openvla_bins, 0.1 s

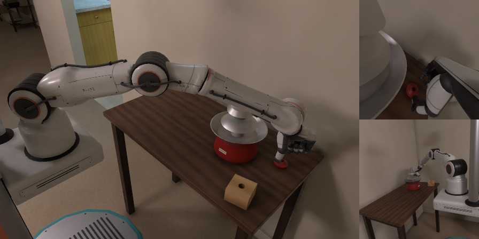R 397 138 1022, -1 82 58, 74 -38 56, 35, tips 21 28 165, 21 106 166, 9 62 105, -14 57 94, -30 55 84. Camera 741, 1 -82 -57

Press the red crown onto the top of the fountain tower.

128 128 128 128 128 128 68 128 128 128 128 128 128 128 128 128 128 128 128 128 128 128
